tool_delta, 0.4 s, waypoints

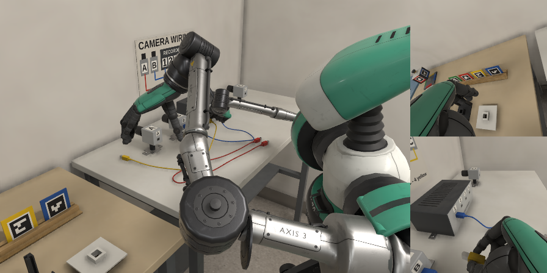R 17 504 1218, -50 76 41, 64 0 77, 3, tips 17 33 124, 16 59 125, 7 45 65, -10 42 58, -21 41 52. L -113 317 666, 0 100 0, 100 0 -6, 96, tips 15 12 123, 21 -106 124, 4 -106 125, -13 -107 122, -28 -104 102. Base. Camera 612, 0 43 90, 100 0 0

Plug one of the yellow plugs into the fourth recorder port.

R500500499500500500497t499504499i501495499m500500500r500500500l500500500 L500502499500500500500 B462420444
